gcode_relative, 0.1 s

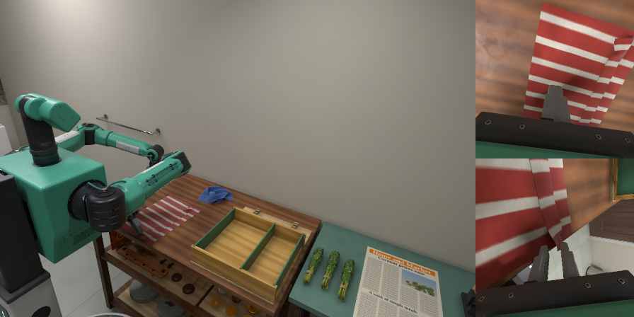R 347 -39 36, -4 -70 -71, -5 -71 71, 19. L 572 51 133, 0 0 -100, -1 -100 0, 0. Base. Camera -352 -928 912, 80 43 -41, 50 -87 5

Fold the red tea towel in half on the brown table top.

T1 G91 G1 X-0.4 Y-1.7 Z-1.4
